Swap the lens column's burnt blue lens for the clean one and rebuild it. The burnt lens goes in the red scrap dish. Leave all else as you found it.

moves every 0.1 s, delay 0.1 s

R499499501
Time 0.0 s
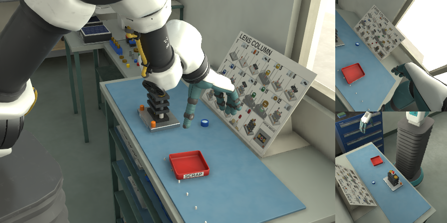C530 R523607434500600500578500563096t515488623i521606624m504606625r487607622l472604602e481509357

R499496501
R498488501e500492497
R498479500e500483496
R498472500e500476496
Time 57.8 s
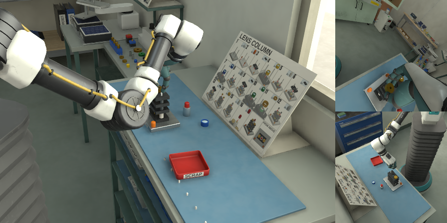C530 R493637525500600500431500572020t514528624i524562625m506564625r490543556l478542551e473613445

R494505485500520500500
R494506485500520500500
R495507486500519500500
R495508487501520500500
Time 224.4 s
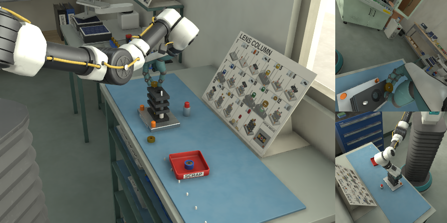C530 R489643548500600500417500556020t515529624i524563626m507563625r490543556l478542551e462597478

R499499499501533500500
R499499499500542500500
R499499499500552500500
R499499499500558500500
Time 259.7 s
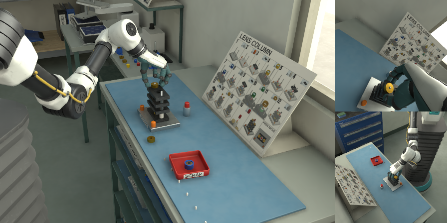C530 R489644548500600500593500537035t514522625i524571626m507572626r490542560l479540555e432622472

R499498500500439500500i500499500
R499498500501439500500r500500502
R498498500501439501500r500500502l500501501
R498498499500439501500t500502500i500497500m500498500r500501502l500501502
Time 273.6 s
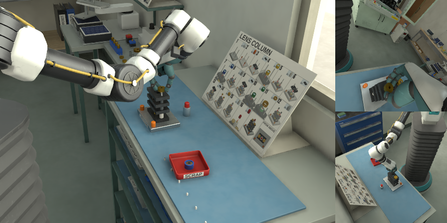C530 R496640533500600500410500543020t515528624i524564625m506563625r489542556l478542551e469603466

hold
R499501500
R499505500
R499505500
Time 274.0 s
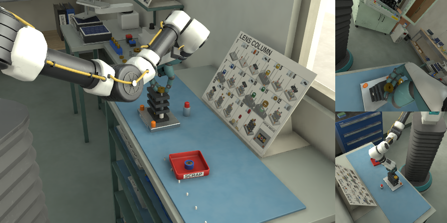C530 R496641533500600500410500543020t515528624i524564625m506563625r489542556l478542551e469603466

R499503499501503500500
R499501499500519500500
R499500499500537500500
R499498499500549500500
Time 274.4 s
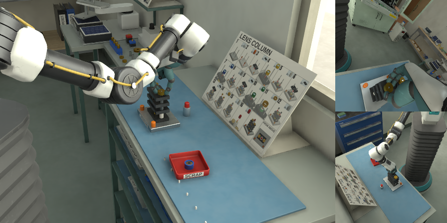C530 R496643533500600500414500551020t516528624i524564625m506563625r489542556l478542551e469606464

R499498499501555500500t499509498i499496499r500501500
R499499500500558500500t500511497i499495499m500495498
R498499500500559499500m500494498
R498498500500560499500t500510498
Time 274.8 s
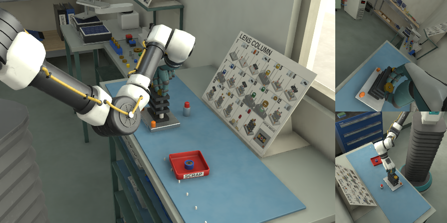C530 R496643533500600500459500591020t515529624i524564625m506563625r490543556l478542551e467619447

R499498500501558499500
R499499500501557499500
R499499500500558499500
R499498500499558500500
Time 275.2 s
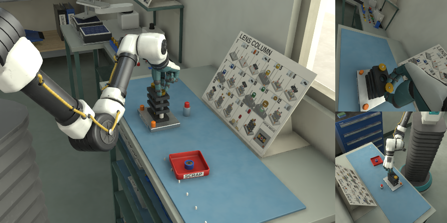C530 R496643533499600501546500589020t514528624i523563625m506563625r490543556l478542551e452629447

R499498500499559500500
R499499500499559499500
R498499500498561499500t502512497
R498498500498559500500
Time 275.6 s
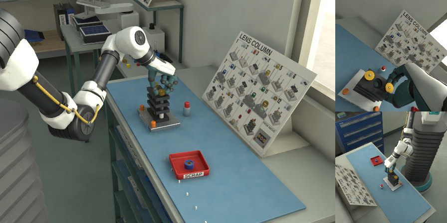C530 R496643533499600501592500538020t514528624i523563625m506563625r490543556l478542551e437627461

R498498500499556500500
R498498500499547499500
R498498499499531499500
R498498499499515500500t502507499i500498500m500497499
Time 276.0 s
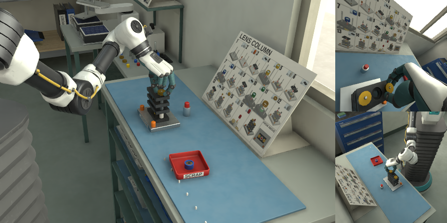C530 R496643533500600501592500461020t514528624i523563625m506563625r490543556l478542551e436617476

R499498499499501501500t500501500i500499500m500499500
R499498500500488501500t500498500i500501500m500502500
R499498500500470500500t500496500i500504500m500503500
R498499499500455500500t500494500i500506500m500507500r500499501l500499501
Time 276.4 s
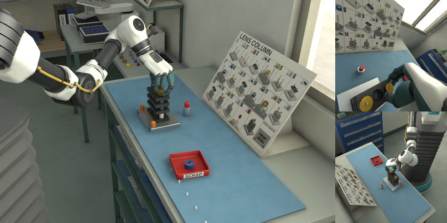C530 R496643533500600500586500450022t514527625i524564625m506564625r490543556l478542551e436615478

R498499498500446500500t501496500i500506500m500507500r500499502
R499498498500441500500m500504500r500498506l501498505
R499497499500440500500t501500500r500499504l501499503
R499498500500440500500r501497504l501499506
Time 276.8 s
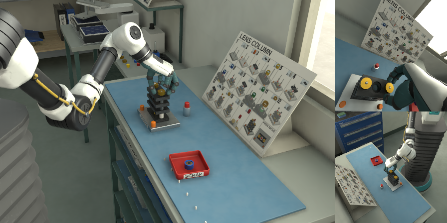C530 R496643533500600500599501516034t514522624i524570625m506572625r490542558l478541553e436626464

R499498500501441500500r500498504
R499498500501441500500l501499504
R498498499501441500500r500500502l500500502
R498499499500442501500r500501501l500500501
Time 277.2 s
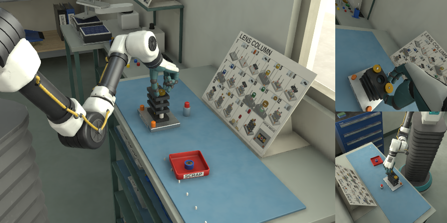C530 R496643533501600500556500583033t515522624i524570625m506571625r490539564l479539559e449629450

R498498499500443501500r500501501
R499498500500442502500t500505500i500496500m500495500r500501501
R499498500500443502500
R499497500500442502500t500505500i500496500m500495500
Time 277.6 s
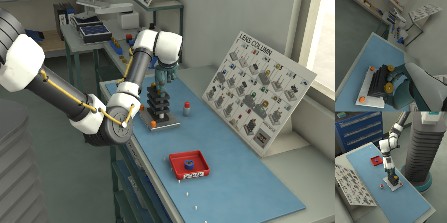C530 R496643533501600499480501598032t515523624i524570625m506570625r490540565l478539560e465621445

R499497500500445501500t500505500i500496500m500495500
R499497500500448501500t500505500i500496500m500495500
R498497499500462501500t500499500i500496500m500495500
R497497498500479501500t500502499i500498499m500499499
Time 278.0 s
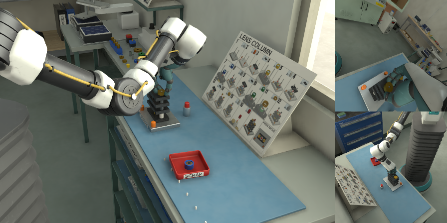C530 R496643533501600500418500557022t515528625i524566626m506564626r490540566l478539560e469608462

R498497497500494500500t500508498i499497499m500498499r500500499l500500499
R499498497500506500500t501514496i499496498m500498498r500500497l501500497
R499498498500523499500i499495499m500496499
R498498499500539500500i499494499m500495498r500500497
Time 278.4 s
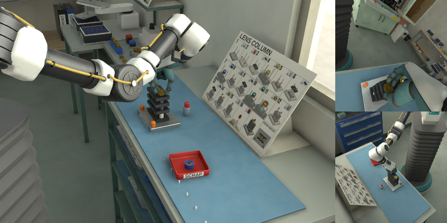C530 R496643533500600500410500544020t514529624i524565625m506563625r490540564l478539558e469604466

R498497499500551500500m500494498r500500497l501500498
R498498499500556500500l500500498
R498498499500558500500t503511497r500500497l500500498
R497498500501558500500r500500497l500500498
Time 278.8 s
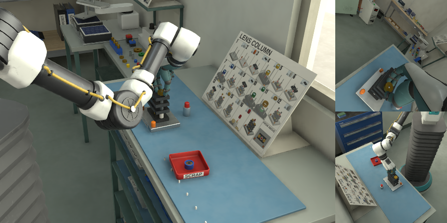C530 R496643533500600499453501588020t514530624i524565626m507564625r490540561l479539555e468616449

R497498500501559500500
R498498500501559499500r500501498l500501498
R498498501500559499500
R498498501499558499500
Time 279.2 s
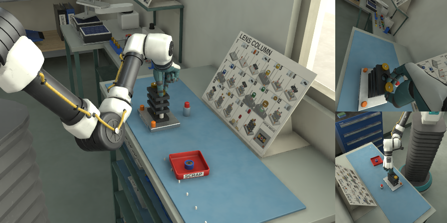C530 R496643533499600500520500598020t514529624i523565626m507563625r490540558l479540553e456627445

R498498501499559500500t504512497r499501499l500501499
R498498501499560499500
R498498501499562499500
R498498501499562499500r500502499l500501499
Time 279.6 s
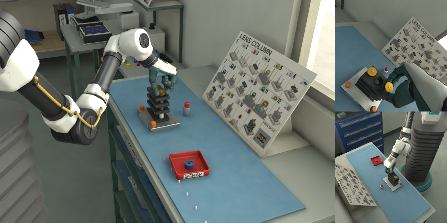C530 R496644533499600500589501545020t514529624i523564626m507563625r490541557l478541552e439629458

R498498501500562499500
R499497502499561499500
R499497501499549499500
R499497501499528499500
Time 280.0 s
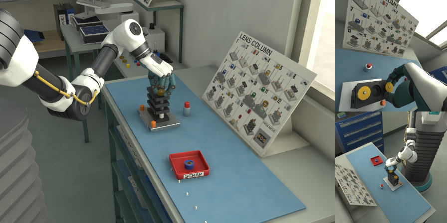C530 R496644533500600501593501464020t514529624i523564625m507563625r490543556l478542551e435619474

hold
hold
hold
R499497501500496500500t502506499i500497499m500497499
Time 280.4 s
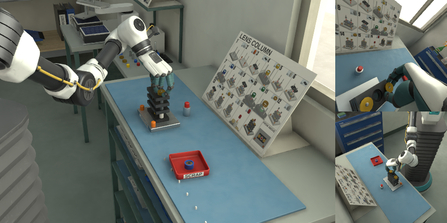C530 R495644533500600500582499442020t514529624i523564626m507563625r490543556l478542551e436613479

R499497501500489500500t499500500i500499500m500500501
R499497501501474500500t500498500i500502500m500502500
R499498501501459500500t500496500i500505500m500504500
R499498499500448500500t501494500i500507500m500507499r500499502l500499501
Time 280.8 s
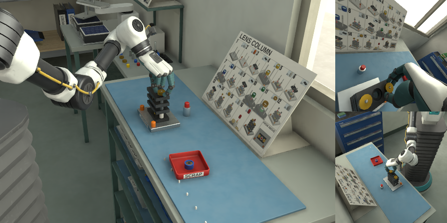C530 R496643533500600500590500457022t514527624i523565626m506564626r490543556l478542551e435617476

R499498498500442500500i500505500m500507499r500497503l501498505
R499498498500440500500t501498500m500504500r500498506l500499503
R498498499500440500500r500499504l501498505
R498498500501440500500l501499504
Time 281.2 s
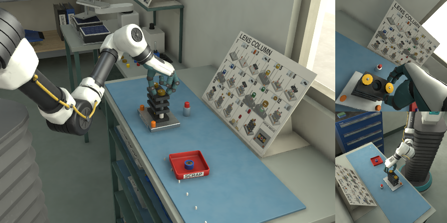C530 R496643533500600500595501530034t514522624i523571626m506572625r490540559l478540554e437627461

R499498500501441500500r500500502
R499498500501442500500r500500502l500500502
R498498499500442500500r500500502l500500502
R498498499500443501500r500500502
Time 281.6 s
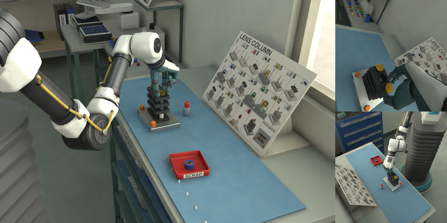C530 R496643533501600500543500590034t515522624i523571626m506572625r490540563l479539558e452628447

R499498500500442501500t500503500i500497500m500497500r500500503
R500498500500443502500t500505500i500495500m500495500
R500498500500443502500t500505500i500495500m500495500r500500501
R499498499500444502500t500505500i500494500m500494500
